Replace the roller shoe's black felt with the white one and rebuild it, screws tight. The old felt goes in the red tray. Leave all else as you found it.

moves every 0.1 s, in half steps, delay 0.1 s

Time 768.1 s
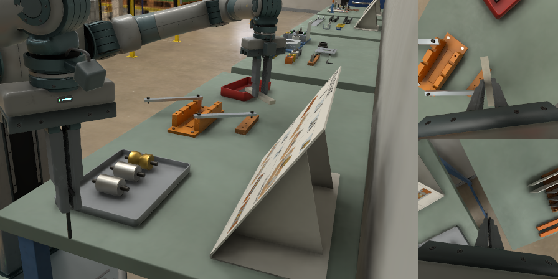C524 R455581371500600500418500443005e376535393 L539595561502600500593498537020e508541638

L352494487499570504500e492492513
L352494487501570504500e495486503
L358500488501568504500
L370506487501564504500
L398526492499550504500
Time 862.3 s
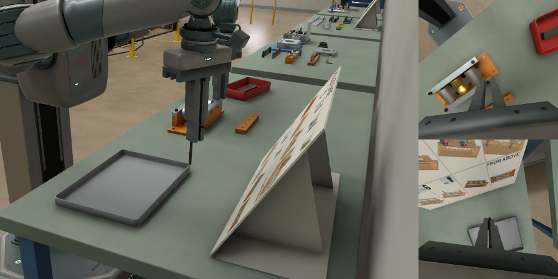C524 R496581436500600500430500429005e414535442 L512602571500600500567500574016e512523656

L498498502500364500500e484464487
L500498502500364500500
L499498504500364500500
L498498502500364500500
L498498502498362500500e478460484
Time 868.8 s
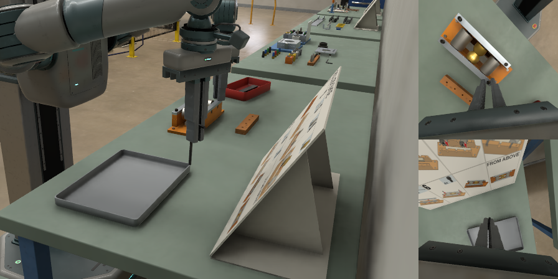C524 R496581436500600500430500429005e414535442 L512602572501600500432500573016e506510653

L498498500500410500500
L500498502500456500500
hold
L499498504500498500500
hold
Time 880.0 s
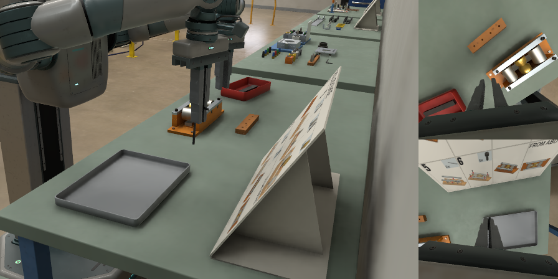C524 R498581469500600499442500419005e419533446 L515595585500600500435500424020e514539671

R505500645502478500500 L522490591500388500500e472488585
R505500645502478500500 L522490591500388500500
R507498645502480500500e561482548 L522488591500388502500
R507500645502480500500e564482555 L522488591500388502500
R506500643502480500500 L522490591500388500500
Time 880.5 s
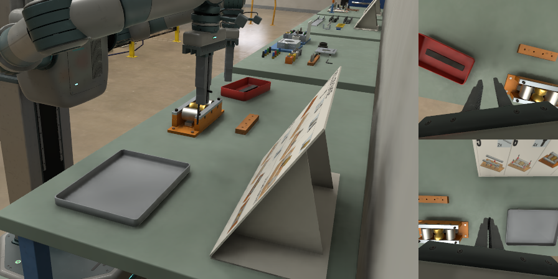C524 R499581501500600500456500410005e432529455 L521593605500600500518500402032e507537691

R505502636502480500500 L522490591502388500500
R505500624500482500500 L522488589502388500500
R502500600502486498500 L521490584502392500500e464502561
R501498569502490498500 L518490578500402500500e465504555
R498498536 L513490561500424500500e474502538
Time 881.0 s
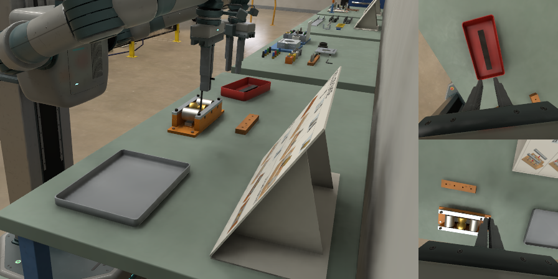C524 R501582529500600500469500405005e444527468 L526592626500600500587500450032e498538706

L508492540500446500500e482502525
L505496521502470498500e493498509
R499500496500500500500 Le500502500
hold
hold
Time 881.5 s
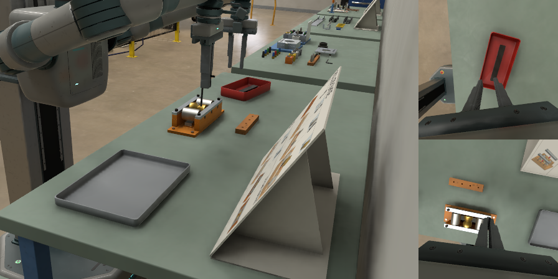C524 R501582532500600501470501405005e444527469 L528591633500600500598500480032e495539710

hold
hold
R496498499
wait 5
R497498495 L497496495
hold
L497496495
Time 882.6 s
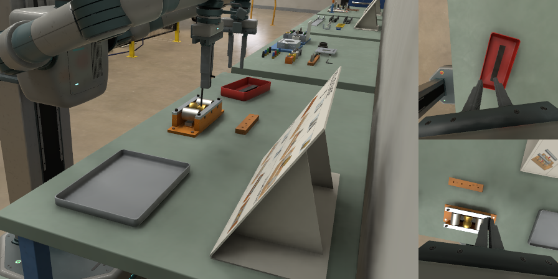C524 R501582532500600500470500405005e444527469 L528591633500600500598500480032e496539710

R496500497
hold
hold
R496504499500504500500
R494510501500506500500
R491516503500510500500
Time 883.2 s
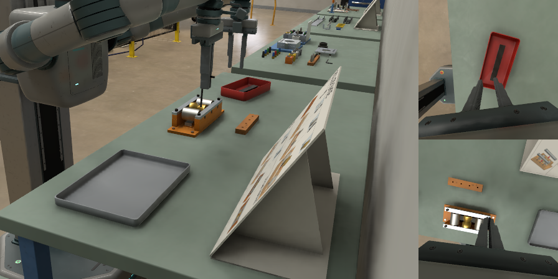C524 R500582532500600500470500405005e444527468 L528591632500600500598500480032e496539710

R489518502500510500500
R491516503500508500500
R494512501
R496512499500502500500e502502500
R496512499
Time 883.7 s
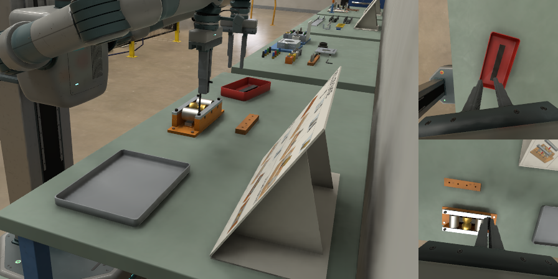C524 R499586532500600500464500407005e444529468 L528591632500600500598500480032e496539710

R496508499
R498506500
hold
hold
hold
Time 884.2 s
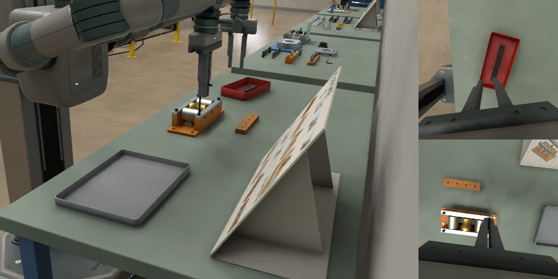C524 R499588532500600500463500407005e444529468 L528591633500600500598500480032e496539710

R495500495500542500500
R491500491500584500500
R489500490500612500500e486476498
R487500492500614500500e486472500
R489500494500600500500e488474502
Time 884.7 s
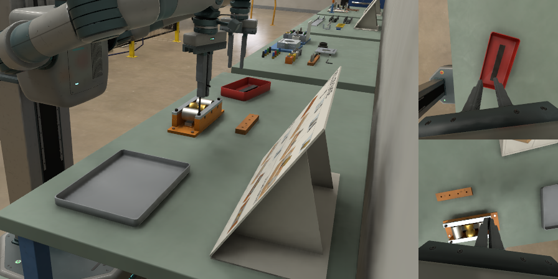C524 R498588531500600500423500436005e442525467 L528591632500600500598500480032e496538710

R491500494500582502500e491480503
R490500496500570502500
R490500496500568500500
R490500498500566500500
R490500498500566500500
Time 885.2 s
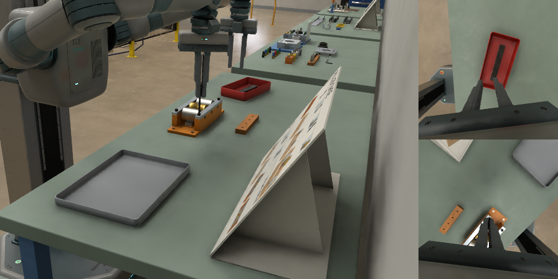C524 R497588531500600500401500488005e440521467 L528591633500600500598500480032e496539710

R490500498500566502500
R492500501500568502500
R492500501500568500500e494478509
R492500501500564500500e493478509
R492500501500552500500
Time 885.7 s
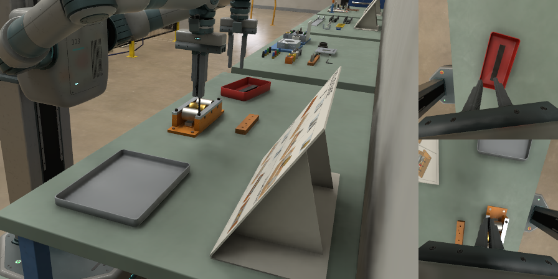C524 R495588531500600500410500544005e437516468 L528591633500600500598500480032e496539710

R494500499500538500500
R498498498500494500500
hold
hold
hold
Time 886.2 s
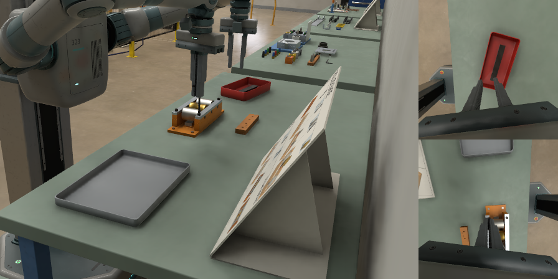C524 R495588531500600500415500553005e437516468 L528591632500600500598500480032e496539710

hold
hold
R498494500
R496488499
R498480500500498500500
R499474504500490500500
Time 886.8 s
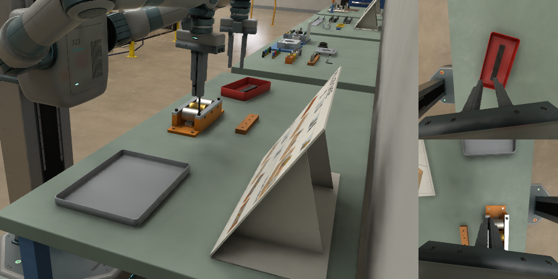C524 R495587531500600500415500552005e437515469 L528591632500600500598500480032e496539710

R504472513500478500500
R510474526500452500500
R516482541500426500500e534510530
R522490552500404498500e545518537
R525496559500390498500e552526543
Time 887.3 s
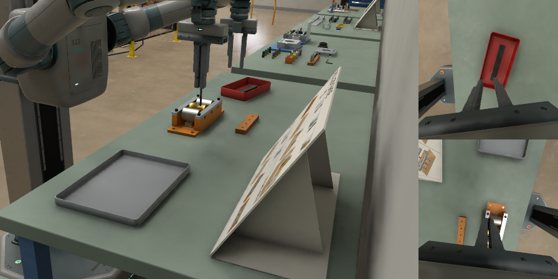C524 R498582536500600500402500521005e442516474 L528591632500600500598500480032e496539710

R528498563500384498500e556532545
R528498563500382500500e555534549
R528498563500382500500e552530553
R526498563500382500500
R526498563500382498500
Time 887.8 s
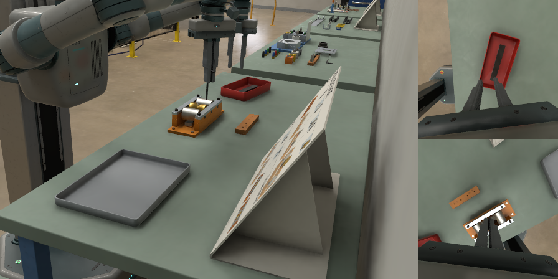C524 R504582549500600500418500443005e451521482 L528591632500600500598500480032e496539710

R526500563500382498500
R528500563500380498500
R528498563500382500500
R527498561500386500500e536520566
R523498556500394498500
